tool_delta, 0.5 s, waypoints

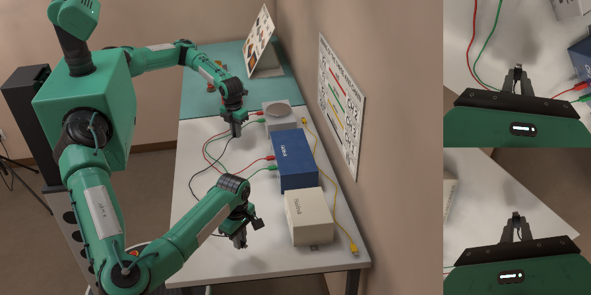R -53 912 788, 0 100 0, -65 0 -76, 16. L -47 911 1351, -1 100 0, 73 0 -68, 16. Base. Camera 983, -7 58 81, 99 12 0

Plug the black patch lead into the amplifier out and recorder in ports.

R532431500500500442484 L431651499500501566484 B500500500
